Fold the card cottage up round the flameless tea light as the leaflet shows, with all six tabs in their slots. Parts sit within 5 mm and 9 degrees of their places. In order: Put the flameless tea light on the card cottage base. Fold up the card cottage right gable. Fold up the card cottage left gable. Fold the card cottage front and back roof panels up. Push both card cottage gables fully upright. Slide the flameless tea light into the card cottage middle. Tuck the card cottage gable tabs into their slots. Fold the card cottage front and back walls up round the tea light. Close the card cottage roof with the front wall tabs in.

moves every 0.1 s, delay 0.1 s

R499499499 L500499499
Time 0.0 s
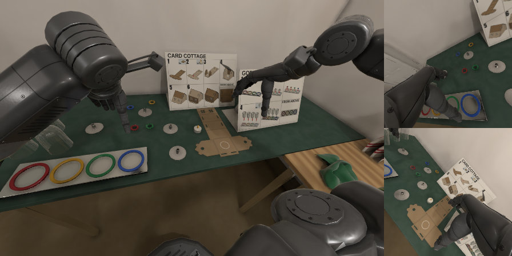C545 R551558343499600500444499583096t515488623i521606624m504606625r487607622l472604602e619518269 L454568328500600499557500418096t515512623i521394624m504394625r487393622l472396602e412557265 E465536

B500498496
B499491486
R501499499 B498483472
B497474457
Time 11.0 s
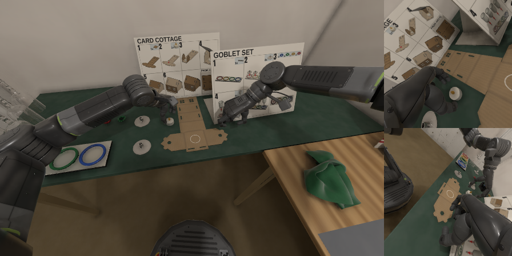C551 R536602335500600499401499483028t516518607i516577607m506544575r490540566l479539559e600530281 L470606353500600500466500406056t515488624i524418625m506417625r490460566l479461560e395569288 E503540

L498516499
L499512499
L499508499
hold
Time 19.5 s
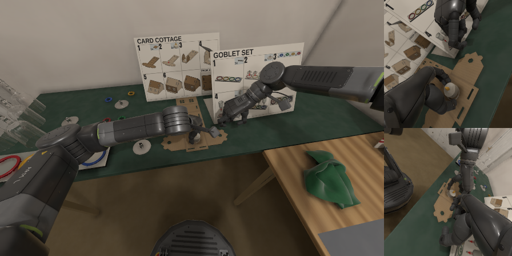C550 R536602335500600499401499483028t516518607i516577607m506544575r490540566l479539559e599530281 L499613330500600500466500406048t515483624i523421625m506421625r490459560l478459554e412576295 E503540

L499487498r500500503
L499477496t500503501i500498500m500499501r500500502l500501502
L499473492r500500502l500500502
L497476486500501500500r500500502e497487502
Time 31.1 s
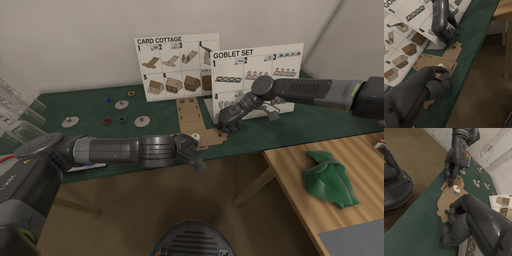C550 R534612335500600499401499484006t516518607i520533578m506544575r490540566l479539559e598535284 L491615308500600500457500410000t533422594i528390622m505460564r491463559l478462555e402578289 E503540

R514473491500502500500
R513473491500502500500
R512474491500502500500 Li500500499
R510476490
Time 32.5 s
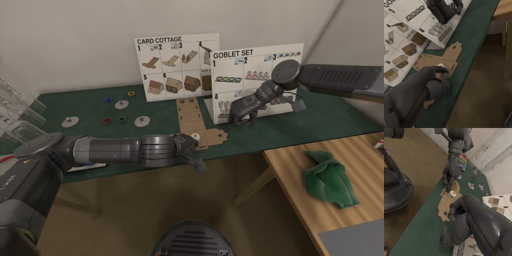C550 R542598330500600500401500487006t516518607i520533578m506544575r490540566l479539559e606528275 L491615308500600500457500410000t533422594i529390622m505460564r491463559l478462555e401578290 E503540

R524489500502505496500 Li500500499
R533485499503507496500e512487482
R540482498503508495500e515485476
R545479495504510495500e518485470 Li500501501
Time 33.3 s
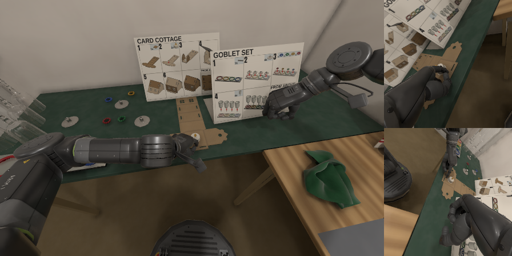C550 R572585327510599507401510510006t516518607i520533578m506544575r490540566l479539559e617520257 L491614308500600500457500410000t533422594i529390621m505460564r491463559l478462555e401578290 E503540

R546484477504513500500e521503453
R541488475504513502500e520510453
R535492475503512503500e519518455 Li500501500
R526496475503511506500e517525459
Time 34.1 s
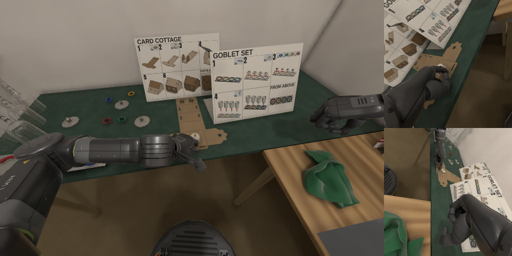C550 R596581311502599515408496539006t516518607i520533578m506544575r490540566l479539559e632533223 L491615308500600500457500410000t533422594i529390621m505460564r491463559l478462555e401578290 E503540

R487506490503501509500e504539488
R482506494503500508500e503536493
R479504496503498508500e501531497
R478503498502497507500e500530503 Le501503502
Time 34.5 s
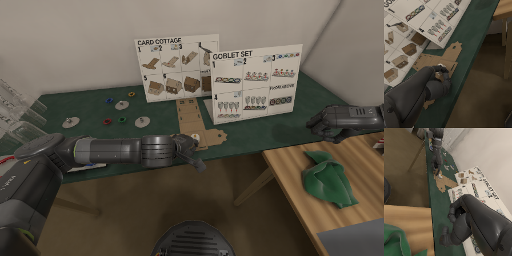C550 R592581311489598519410482540006t516518607i520533578m506544575r490540566l479539559e637547221 L494612312499600500457500410000t533422594i529389620m505460564r491463559l478462555e404575295 E503540

R479500499502497506500e499528505 Li500500501
R479499500503497505500e498523507
R481501499502497504500e498519506 Li499502501
R487498500 Li499502501
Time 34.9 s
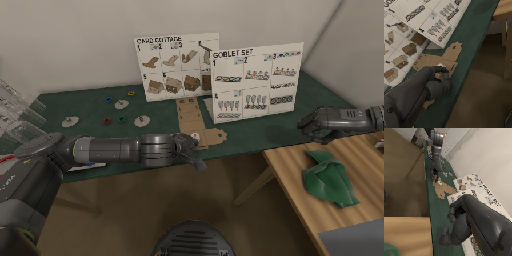C550 R581584308481596521410475535006t516518607i520533578m506544575r490540566l479539559e634559220 L491614308500600500457500410000t533422594i529389621m505460564r491463559l478462555e401578290 E503540

R492498500501499501500
hold
hold
R499499499
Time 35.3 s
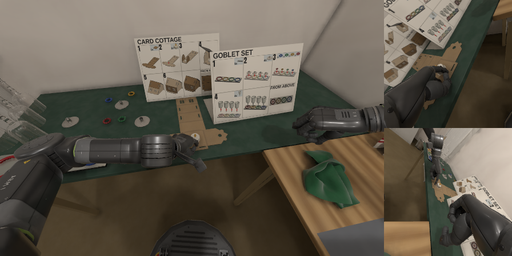C550 R579584308480596522410474534006t516518607i520533578m506544575r490540566l479539559e633561221 L491615308500600500457500410000t533422594i529390621m505460564r491463559l478462555e401578290 E503540

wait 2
Li500502501
R499500501500500501500
R498502502499500502500
R497505504499499503500 Li500501500
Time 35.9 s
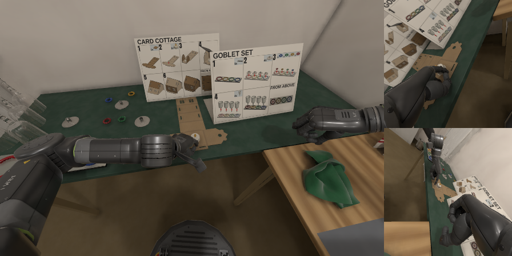C550 R579585308480595522410473534006t516518607i520533578m506544575r490540566l479539559e633562221 L491615308500600500457500410000t533422594i529390622m505460564r491463559l478462555e401578290 E503540

R496507506499499504500e497513509
R494510509498498504500e497515511
R490511511498498505500e495516517 Li500502500
R485513514497496505500e493520522
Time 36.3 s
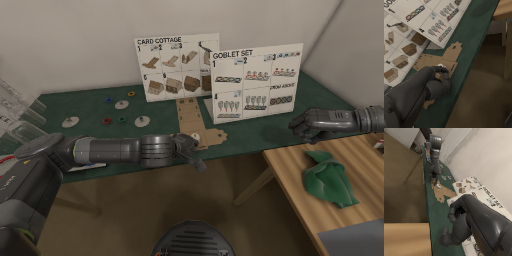C550 R578588311474595519411469533006t516518607i520533578m506544575r490540566l479539559e632568226 L491615308500600500457500410000t533422594i529390621m505460564r491463559l478462555e401579290 E503540

R480514516497495505500e491520527
R474515518497493504500e489518532 Li499503501
R469514519497491503500e487515536 Li499502501
R464512519497489502500e484511541
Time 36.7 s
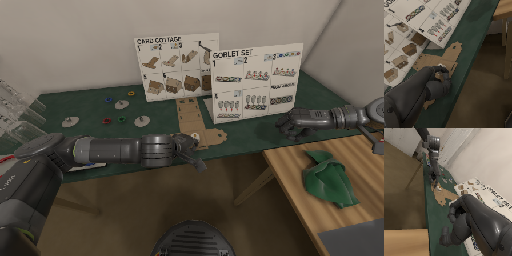C550 R569594317467593513411464527006t516518607i520533578m506544575r490540566l479539559e628575238 L491615308500600500457500410000t533422594i529391621m505460564r491463559l478462555e401578290 E503540

R460510519497488500500e482506544
R458508518498488497500e481500545 Li500502501
R458506518499487495500e479493546
R460504516499487493500e478488545
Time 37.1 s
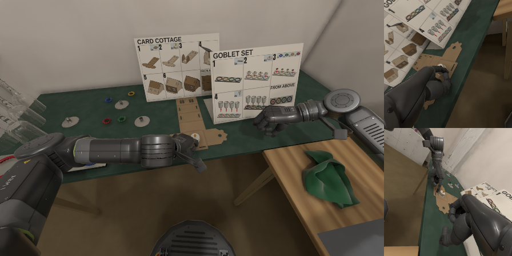C550 R556598324466594504407465516006t516518607i520533578m506544575r490540566l479539559e622576251 L491615308500600500457500410000t533422594i529391621m505460564r491463559l478462555e401578290 E503540

R463501514499487491500e477482544 Li500501501
R467500512500488489500e477479540
R472498512501488488500e477475536
R477498511502490488500e478474531
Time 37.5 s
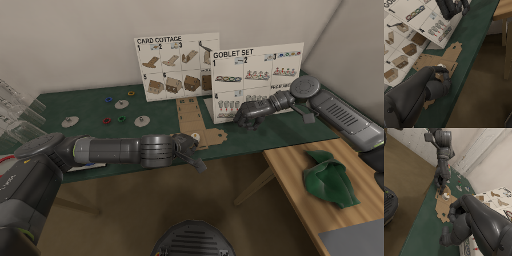C550 R542600329476597497403476499006t516518607i520533578m506544575r490540566l479539559e614570268 L491615308500600501457500410000t533422594i529391622m505460564r491463559l478462555e401578290 E503540

R483497509502492488500e481476524 Li499500500
R488496508502494489500e483478519
R491496506502495491500e486481515
R494497505502496493500e490485510
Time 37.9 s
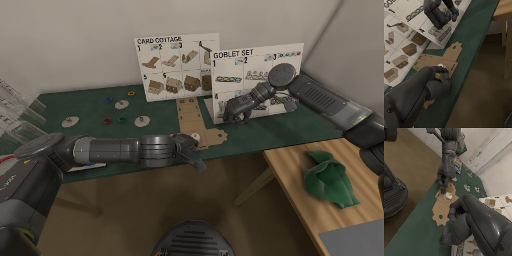C550 R536599334492600498401492487006t516518607i520533578m506544575r490540566l479539559e606561278 L491615308500600500457500410000t533422594i529390622m505460564r491463559l478462555e402578289 E503540

R497498503501498496500
R499497501501499498500 Li500500499
hold
hold
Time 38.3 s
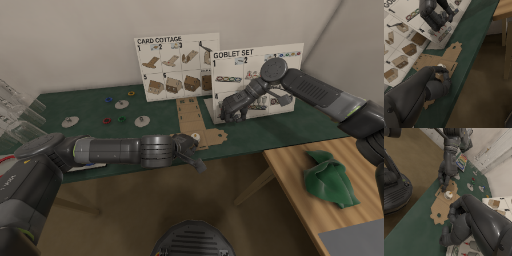C550 R535599336499600499401499483006t516518607i520533578m506544575r490540566l479539559e603556281 L491615308500600500457500410000t533422594i528390621m505460564r491463559l478462555e402578289 E503540

R499499499 Li500501501
Li500502501
hold
Li500501500
hold
R499499499 Li500501501
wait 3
R499506499 L500501500i499501500
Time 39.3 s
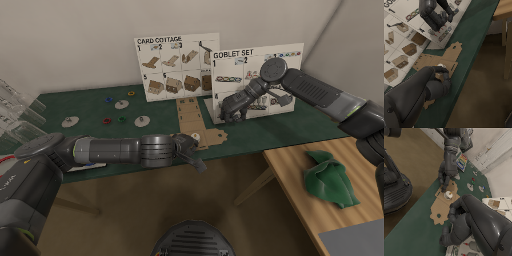C550 R534599335499600499401499483006t516518607i520533578m506544575r490540566l479539559e603557281 L491615308500600500457500410000t533422594i529390622m505460564r491463559l478462555e402578289 E503540

R498514499 L499502500
R496524498 Li499500500
R495530499 L499502499
R495531500
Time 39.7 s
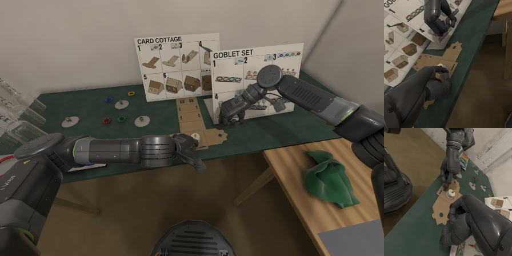C550 R533605335499600499401499483006t516518607i520533578m506544575r490540566l479539559e602559282 L491615308500600501457501410000t533422594i529390621m505460564r491463559l478462555e401578289 E503540

R496528501e496510501
R498520501
R500514500
R500508500
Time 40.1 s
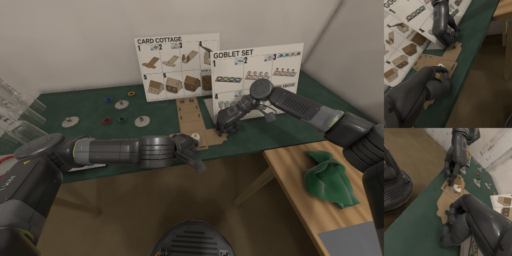C550 R532616336499600499401499483006t516518607i520533578m506544575r490540566l479539559e601564282 L491615308500600501457501410000t533422594i529390621m505460564r491463559l478462555e401579289 E503540

R499506499
R499503499
R499502499
R500500499
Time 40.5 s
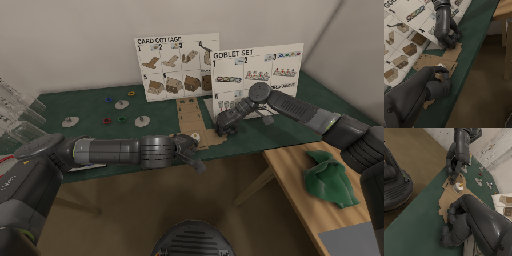C550 R532618336499600499401499483006t516518607i520533578m506544575r490540566l479539559e601565282 L491615308500600501457501410000t533422594i528390621m505460564r491463559l478462555e401579289 E503540

Li500501501
R500499499
hold
Li501500500
R499500499
R498500499 Li500499499
R497501499
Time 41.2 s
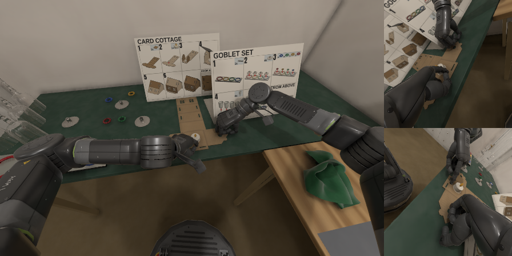C550 R532618336499600499401499483006t516518607i520533578m506544575r490540566l479539559e601565282 L491615308500600501457501410000t533422594i529390621m505460564r491463559l478462555e401579289 E503540

R496501498 Li500500499
R496501498 Li500501500
R496501498
R496501498 Li499502501
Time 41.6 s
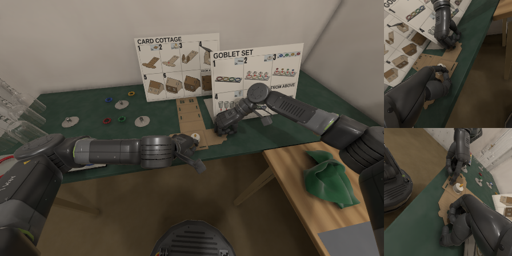C550 R531618336499600499401499483006t516518607i520533578m506544575r490540566l479539559e600565282 L491615308500600501457501410000t533422594i529389620m505460564r491463559l478462555e401579289 E503540

R496501499 Li499503501
R497501499
R498501498
Li499503502
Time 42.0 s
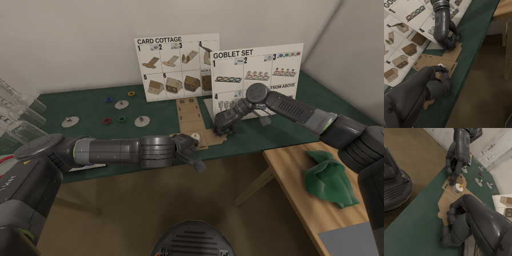C550 R530618336499600499401499483006t516518607i520533578m506544575r490540566l479539559e600566282 L491615308500600501457501410000t533422594i529390621m505460564r491463559l478462555e401579289 E503540

Li499504502
Li500503502
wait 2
R498501498 Li500502501
Li500501500
R498499499
R498497499
R498496498t501500499
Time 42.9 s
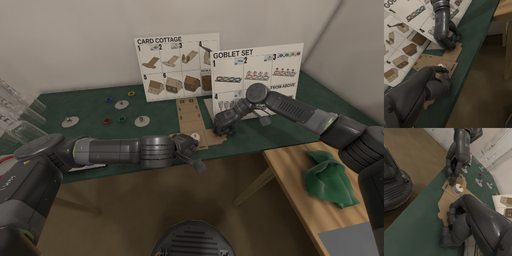C550 R530618335500600499401499483007t515517607i520533578m506544575r490540566l479539559e600565282 L491615308500600501457501410000t533422594i529390621m505460564r491463559l478462555e401579289 E503540

R498495498
R498493498
R498491499
R498491499
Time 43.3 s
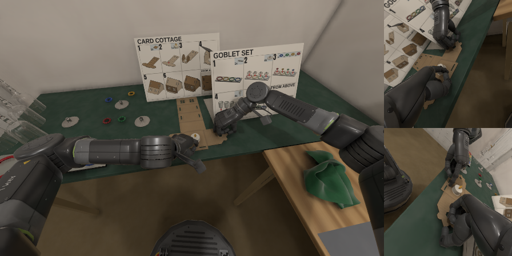C550 R530617335499600499401499483007t516517607i520533578m506544575r490540566l479539559e600565282 L491615308500600501457501410000t533422594i529390621m505460564r491463559l478462555e401579289 E503540

R497491499
R497492498
R497492498
hold
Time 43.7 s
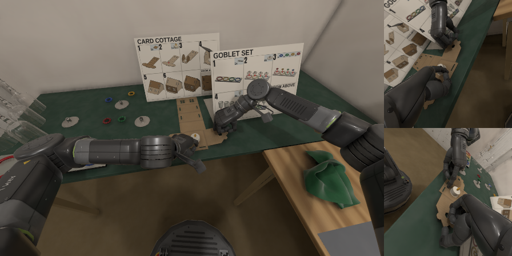C550 R529614335499600499401499483007t516516607i520533578m506544575r490540566l479539559e600564282 L491615308500600501457501410000t533422594i529390621m505460564r491463559l478462555e401579289 E503540

R498496499
hold
hold
hold
R498496499
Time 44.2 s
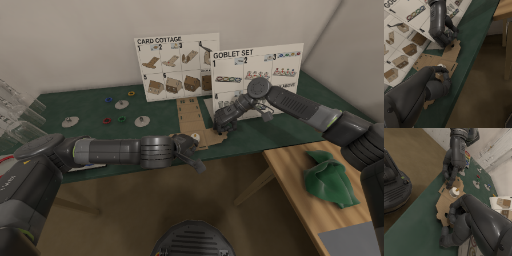C550 R529613335499600499401499483007t516516607i520533578m506544575r490540566l479539559e600563282 L491615308500600501457501410000t533422594i529390621m505460564r491463559l478462555e401579289 E503540

R497492500
R496488499
R495486498
R495485497
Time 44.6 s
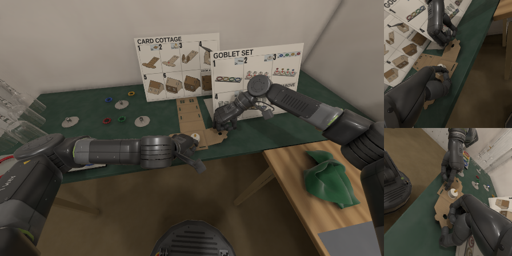C550 R528610335499600499401499483007t516517607i520533578m506544575r490540566l479539559e600563283 L491615308500600501457501410000t533422594i529390621m505460564r491463559l478462555e401579289 E503540

R495484499
R494485499e497489504
R492486498e496490504
R491487497
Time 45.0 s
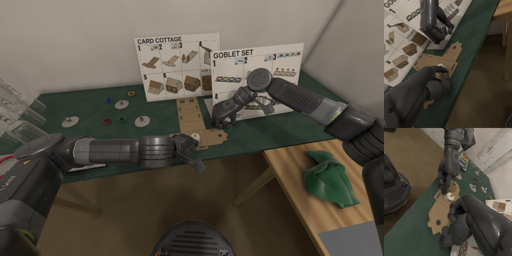C550 R526605334499600499401499483006t516517606i520533578m506544575r490540566l479539559e599560284 L491615308500600501457501410000t533422594i529390621m505460564r491463559l478462555e401579289 E503540

R491487497
R492489498
R493491499
R499496499
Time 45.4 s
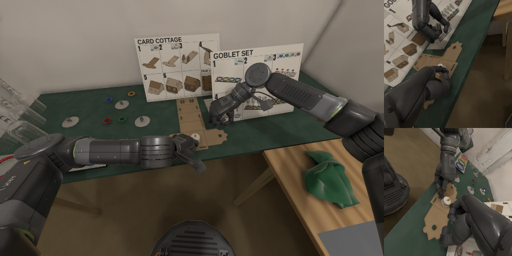C550 R523601334499600499401499483006t516517606i520533578m506544575r490540566l479539559e598557285 L491615308500600501457501410000t533422594i529390621m505460564r491463559l478462555e401579289 E503540

R505499500
R509501501
R508502501
R505501500
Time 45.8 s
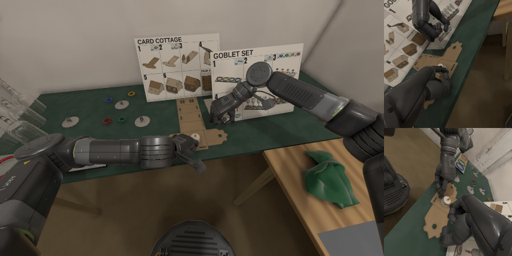C550 R525601334499600499401499483006t516517606i520533578m506544575r490540566l479539559e599558285 L491615308500600501457501410000t533422594i529390621m505460564r491463559l478462555e401579289 E503540

hold
hold
hold
R505503500
R510508501
